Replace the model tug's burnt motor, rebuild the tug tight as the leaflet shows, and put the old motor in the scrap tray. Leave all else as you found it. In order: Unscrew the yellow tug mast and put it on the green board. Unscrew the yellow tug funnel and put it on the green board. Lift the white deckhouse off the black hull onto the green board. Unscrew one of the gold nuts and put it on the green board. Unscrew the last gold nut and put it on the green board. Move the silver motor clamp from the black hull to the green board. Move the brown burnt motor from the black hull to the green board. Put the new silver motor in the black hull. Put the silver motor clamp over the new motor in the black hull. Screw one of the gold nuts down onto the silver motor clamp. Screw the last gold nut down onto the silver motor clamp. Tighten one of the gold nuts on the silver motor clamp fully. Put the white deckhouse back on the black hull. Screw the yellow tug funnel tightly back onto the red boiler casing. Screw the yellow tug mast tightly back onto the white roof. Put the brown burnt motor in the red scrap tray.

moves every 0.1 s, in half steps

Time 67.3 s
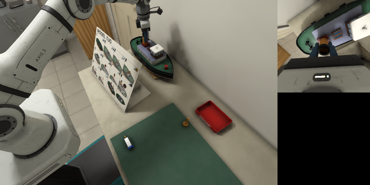C555 R501631443501600500514500401032e449541372

R502500499501456502508
hold
hold
R498498501
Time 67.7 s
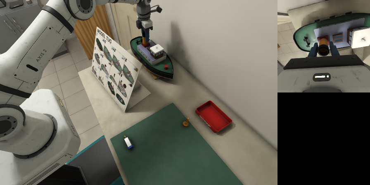C555 R501631443500600501539501408040e450541372

hold
hold
hold
R500500500500526500500
R500500500500554500500
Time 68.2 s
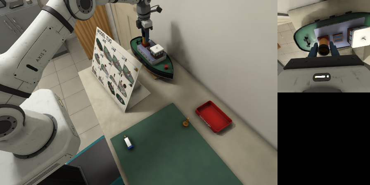C555 R501631443500600501534501406040e450541372

R500500500498582501500
R499498498498600501500
R499498498500608500500
R499498498500610500500
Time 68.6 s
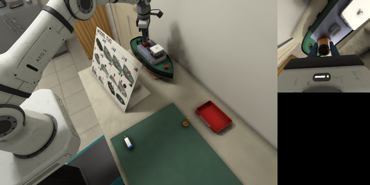C555 R501631443500600500478500402040e449541372

R500498500498610501500
R500500500498610501500
R500502500500610500500
R498500501500612500500
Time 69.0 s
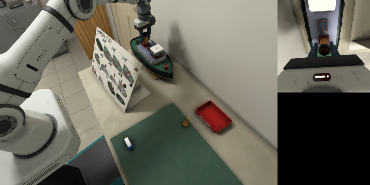C555 R501631443500600500416500446040e449541372

R500498500498612501500
R500500500498610501500
R500500500500610500500
R499498498500610500500
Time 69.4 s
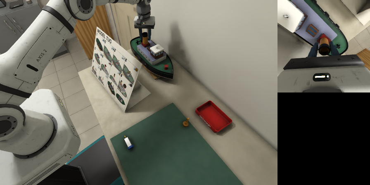C555 R501631443500600500405500532040e449542372

R500498500500610500500
R500500500498610501500
R500500500500610500500
R498500501500610500500
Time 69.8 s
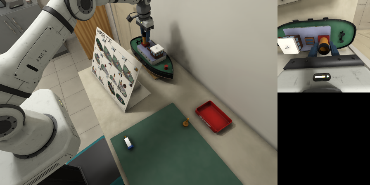C555 R502631443500600500456500590040e449542372

R497498499500610500500
R500500500501610502500
R500498500500610500500
R500500500498612501500
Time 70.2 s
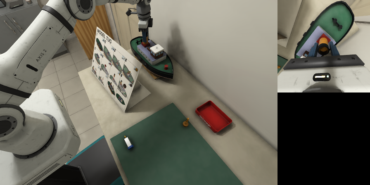C555 R501631443500600501523499597040e449541372

R500498500498612501500
R500500500500610500500
R499500498500610500500
R499500498500608500500
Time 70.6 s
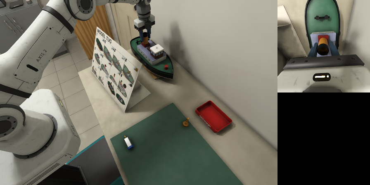C555 R501631443500600500590500544040e449542372

R500498500500592500500
R500498500500572500500
R500498500500542500500
R500500500
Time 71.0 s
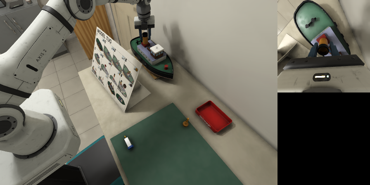C555 R501631443500600500600500493040e450541372

hold
R500500500500500500486
hold
hold
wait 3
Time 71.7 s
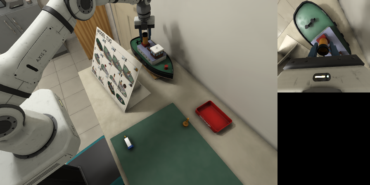C555 R501631443500600500600500492040e450542372

hold
hold
R504500499500496500500
R504500499500474500494
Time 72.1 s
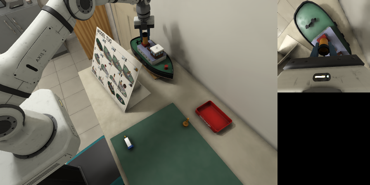C555 R501631443500600500600500493030e449542372

R504500499500446500500
R504500499500418500500
R504500499502400499500
R504500499502390499500
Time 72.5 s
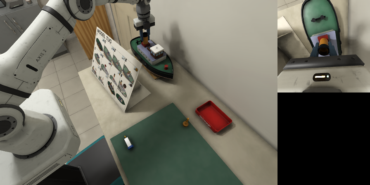C555 R501631443500600500590500543030e449542372

R504500499502388499500
R504500499502388499500
R504500500502388499500
R504500500502388499500
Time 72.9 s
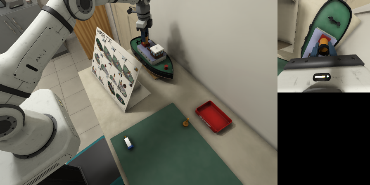C555 R501631443500600500542500591030e449542372

R504500500503388501500
R504500500503388501500
R504500500503388501500
R504500500503388501500
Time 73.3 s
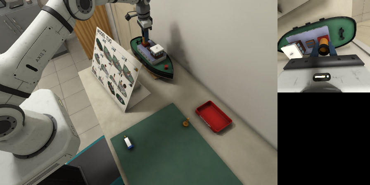C555 R501631443500600499466501594030e449542372

R503500501503388501500
R503500501503388501500
R503500501503388501500
R503500501503388501500
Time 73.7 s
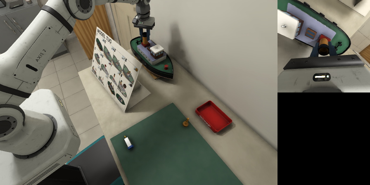C555 R501631443500600500406501533030e449541372

R503500501503388501500
R503500501503388501500
R503500501503388501500
R503500501501388502500
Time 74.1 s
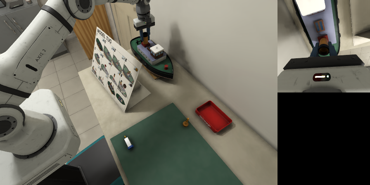C555 R501631443501600500410501456030e449541372

R501500502501388502500
R501500502501388502500
R501500502501388502500
R501500502501388502500
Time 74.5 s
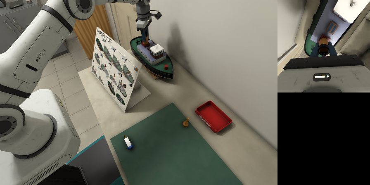C555 R501631443501600500468500405030e449541372

R500500500501392502500
R500500500501406502500
R500500500501426502514
R502500499501458502510
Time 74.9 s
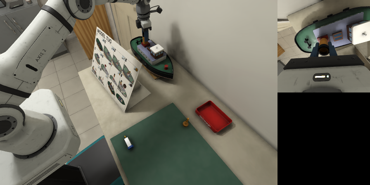C555 R501631443500600500528500404030e449541372

hold
R500500500
R498498501500500500500
hold
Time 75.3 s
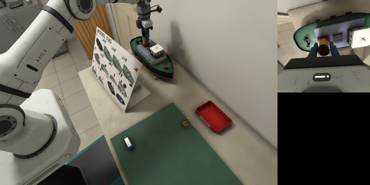C555 R501631443500600500539500408040e450542372

hold
hold
R500500500500526500500
R500500500500554500500
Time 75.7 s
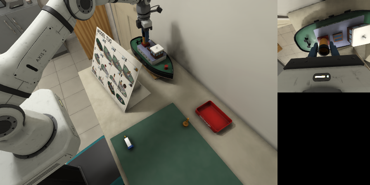C555 R501631443500600500534500406040e449541372

R499500498500582500500
R499498498500600500500
R500498500498610501500
R500500500498610501500
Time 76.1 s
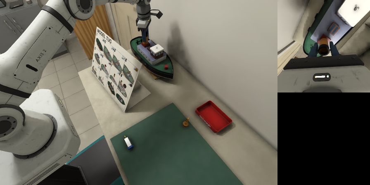C555 R501631443500600500459500409040e449541372

R500500500500610500500
R497498499500610500500
R498498501500610500500
R500500500498610501500
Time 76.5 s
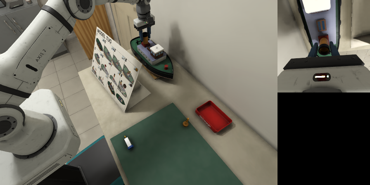C555 R501631443500600500407500464040e449541372

R500500500498610501500
R500500500500610500500
R499500498500610500500
R500500500500612500500
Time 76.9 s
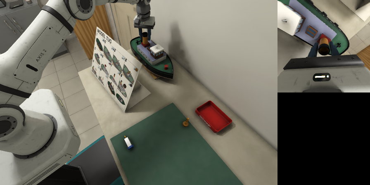C555 R501631443500600500409500541040e449541372

R500498500500612500500
R500498500500610500500
R500498500501610502500
R500500500501610502500
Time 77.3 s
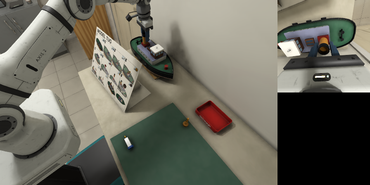C555 R501631443500600501465499594040e449541372

R499500498498610501500
R499500498498610501500
R500500500500610500500
R500500500500610500500
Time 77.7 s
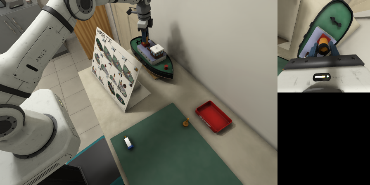C555 R501631443500600500532500595040e450542372

R500498500500610500500
R498498501500610500500
R500498500500612500500
R500500500498608501500
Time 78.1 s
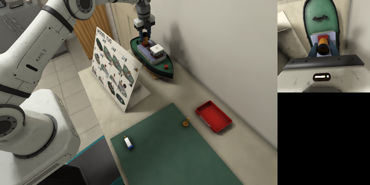C555 R501631443500600501590500544040e449541372

R500500500498592501500
R500500500500572500500
R499498498500542500500
R499498498500516500500
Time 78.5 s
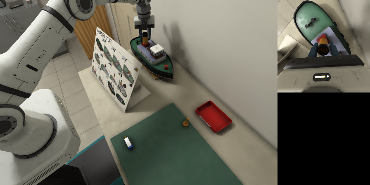C555 R501631443500600500600500492040e450541372

R500500500
R500500500500500500486
hold
hold
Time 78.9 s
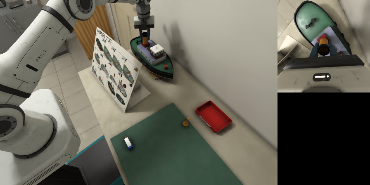C555 R501631443500600500600500492032e449542372

hold
R502500499500496500500
R502500499500474500491
R502500499502446499500
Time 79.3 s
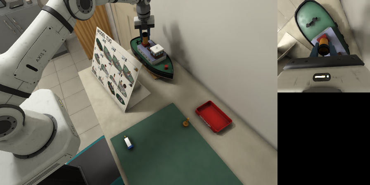C555 R501631443499600500600501503032e449542372

R502500499502418499500
R502500499502400499500
R502500499502390499500
R504500500502388499500
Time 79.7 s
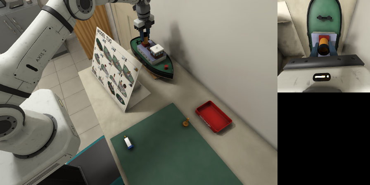C555 R501631443500600500581500559032e449541372

R504500500502388499500
R504500500502388499500
R503500501502388499500
R503500501503388501500
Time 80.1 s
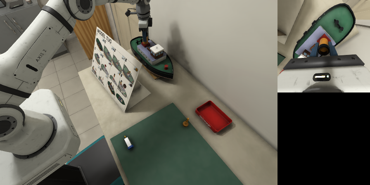C555 R501631443500600499505501600032e449542372

R503500501503388501500
R503500501503386501500
R503500501503386501500
R503500501503388501500
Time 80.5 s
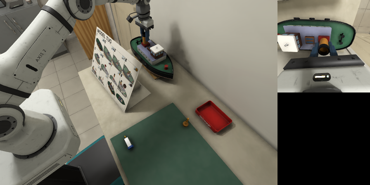C555 R501631443500600500432501574032e449541372

R503500501503388501500
R503500501503388501500
R503500501503388501500
R503498501503388501500
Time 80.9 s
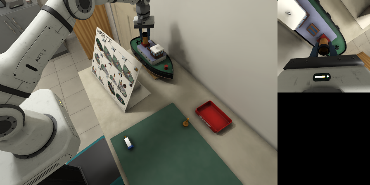C555 R501631443501600500400501504032e449541372

R503500501501388502500
R503500501501388502500
R503500501501388502500
R503498501501388502500
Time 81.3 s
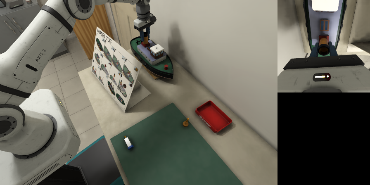C555 R501631443501600500427500432032e449541372

R503500501501388502500
R503500501501388502500
R502500499501388502500
R502498499501390502500
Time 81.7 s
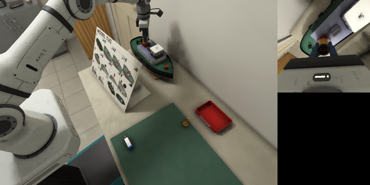C555 R501631443500600500487500401032e449541372

R500500500500406500500
R500498500502428499500
R500496500502458499500
R500494500500484500500
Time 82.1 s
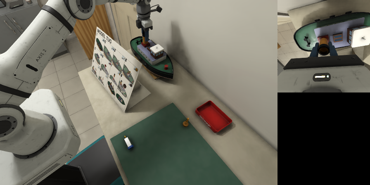C555 R501631443499600501539501408032e449541372

hold
R500498500
hold
hold
R500484500
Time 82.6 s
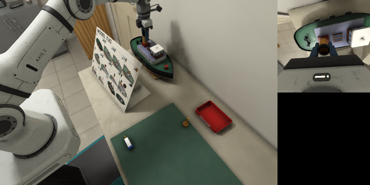C555 R501630443500600500539500408032e449541372

R500466500
R499440498
R500426494500502500500
R507430480500510500500
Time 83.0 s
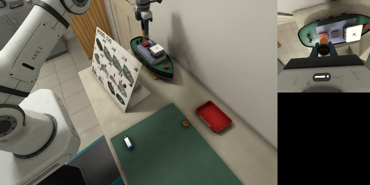C555 R502617443500600500538500408032e448536370

R515450462500522500500
R528478434500540500500
R537498411498554501500
R541514399498562501500
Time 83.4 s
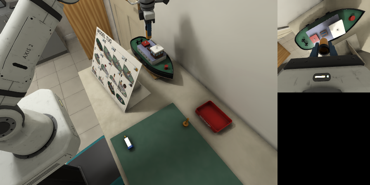C555 R506614431500600500514500401032e450525362

R542520396500562500500
R538524398500562500500
R535524397498564501500
R532524394498566501500
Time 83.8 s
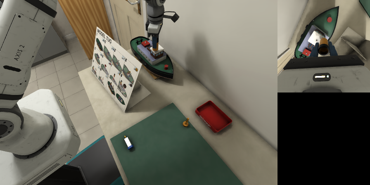C555 R514618409500600501469501405032e454518352

R529526392498564501500
R525524392500564500500
R521526391497566499500
R516524391497566499500
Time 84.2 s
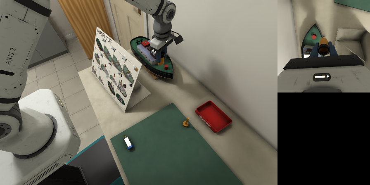C555 R520624384500600500425500434032e457512341

R512526391498566501500
R507526390500566500500
R503526390500566500500
R497526392498566501500
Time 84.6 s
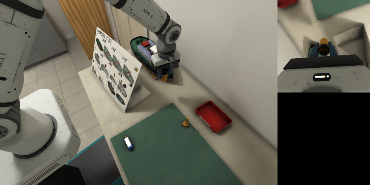C555 R521630361500600501403500475032e460508331

R493526391498568501500
R490526390498568501500
R486524390498566501500
R480526392498564501500
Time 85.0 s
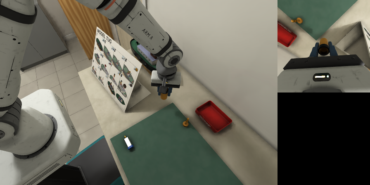C555 R519635342500600501402500518032e461505320

R476526393498564501500
R470524394500564500500
R466524395500564500500
R463526397498564501500
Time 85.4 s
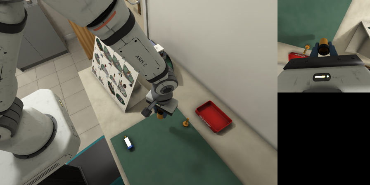C555 R511641317500600501423499564032e462503309

R461528397498562501500
R461532399498560501500
R461538404498558501500
R467556419498550501500
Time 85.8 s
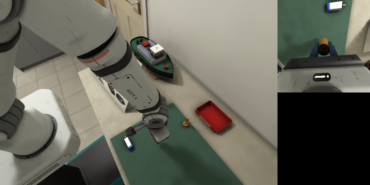C555 R503648297500600500457499590032e465503298

R473568435500540500500
R485568461500524500500
R494558483
R499540498
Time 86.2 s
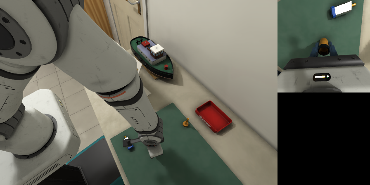C555 R500660290500600501471499596032e473512291

R501524502
R500512500
hold
hold
